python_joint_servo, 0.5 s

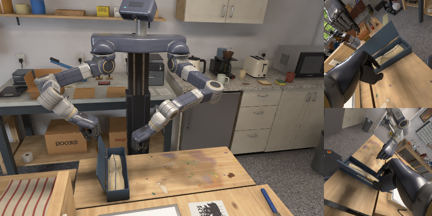R joints 60 79 -77 74 116 -89 -76, 485 -262 226, 0 9 -100, 0 100 9, 5, tips 15 32 125, 16 61 125, 6 44 74, -10 40 66, -22 39 60. L joints 18 76 -90 75 101 -55 -41, 486 -60 145, 0 -3 -100, 0 100 -3, 7, tips 15 -31 124, 15 -62 125, 7 -44 74, -10 -40 66, -21 -39 60. Torso joints 670. Base. Camera 1336 -169 777, -87 21 -44, 21 98 5
right.servo_j([1.041, 1.374, -1.349, 1.288, 2.031, -1.550, -1.321])
right.gripper.move(0.005)
right.move_thumb(0.015, 0.032, 0.125)
right.move_index(0.016, 0.061, 0.125)
right.move_middle(0.006, 0.044, 0.074)
right.move_ring(-0.010, 0.040, 0.066)
right.move_little(-0.022, 0.039, 0.060)
left.servo_j([0.318, 1.326, -1.565, 1.304, 1.759, -0.969, -0.723])
left.gripper.move(0.007)
left.move_thumb(0.015, -0.031, 0.124)
left.move_index(0.015, -0.062, 0.125)
left.move_middle(0.007, -0.044, 0.074)
left.move_ring(-0.010, -0.040, 0.066)
left.move_little(-0.021, -0.039, 0.060)
torso.move(0.670)
base.move(0.000, 0.000, 0.000)

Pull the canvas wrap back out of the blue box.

right.servo_j([1.040, 1.372, -1.350, 1.290, 2.030, -1.548, -1.321])
right.move_ring(-0.010, 0.040, 0.067)
right.move_little(-0.021, 0.038, 0.059)
left.servo_j([0.088, 1.204, -1.546, 1.089, 1.756, -0.792, -0.784])
left.gripper.move(0.010)
left.move_thumb(0.015, -0.029, 0.124)
left.move_index(0.015, -0.065, 0.125)
left.move_ring(-0.010, -0.041, 0.066)
torso.move(0.671)
